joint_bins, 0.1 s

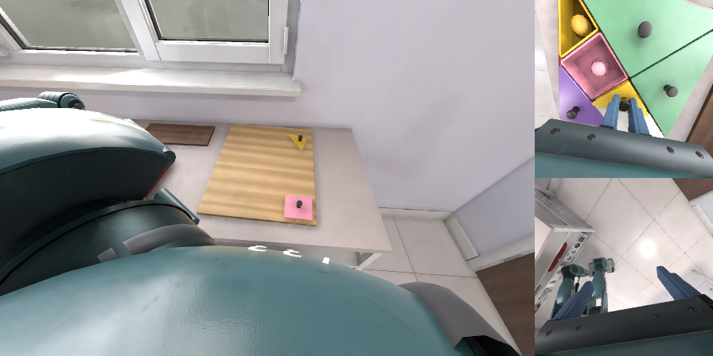R joints 50 91 -20 125 -71 114 -142, 287 -385 310, 0 0 -100, 0 -100 0, 110. L joints 85 125 -106 88 -87 70 -99, 102 684 78, 0 1 -100, 88 47 0, 16. Torso joints 342. Base. Head 40 50. Camera 88 50 525, 49 41 -77, 64 -77 0

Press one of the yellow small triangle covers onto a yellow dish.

128 128 128 128 128 128 128 255 128 128 128 129 128 128 128 0 128 128 128 128 128 128
